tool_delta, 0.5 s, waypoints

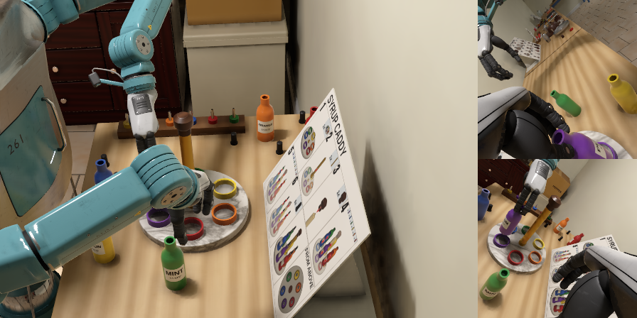R -108 779 773, 0 100 0, 33 0 94, 59, tips 15 10 124, 21 84 125, 4 84 125. L -217 842 1026, 4 100 -3, -28 4 96, 13, tips 15 -32 124, 24 -60 126, 6 -60 125. Base. Camera 1026, -2 64 77, 100 4 0

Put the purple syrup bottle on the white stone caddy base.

R500500500500500500501t500501500i500500500m500500500 L499485519501499493487t502481494i497512496m500510495 B500500500
